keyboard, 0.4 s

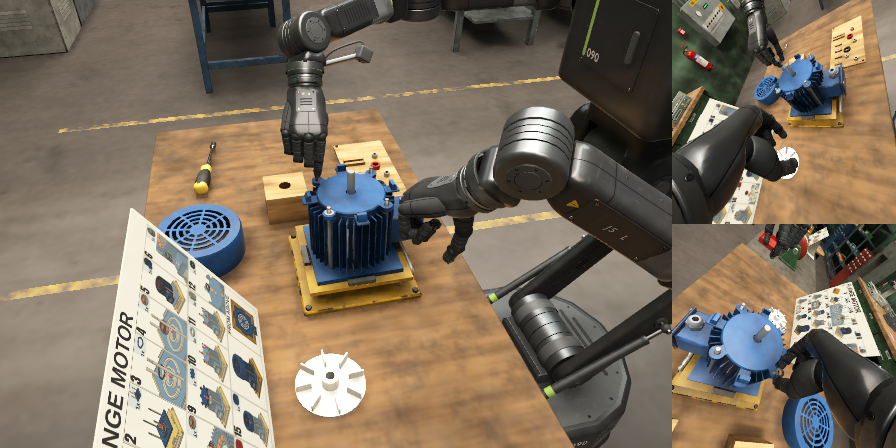R -42 492 756, 0 100 0, 3 0 -100, 5, tips 15 32 124, 16 59 126, 7 44 72, -9 41 64, -21 39 57. L 125 460 508, 0 100 0, 72 0 -69, 22, tips 15 -21 124, 15 -72 125, 6 -44 74, -10 -40 66, -21 -39 59. Base. Camera 702, -1 64 77, 100 1 0

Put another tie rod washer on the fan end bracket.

R> w1 x5 thumb 1 6 -1 index 0 -4 -1 middle 0 0 -3 ring -1 0 -3 little 0 1 -2 L> x1
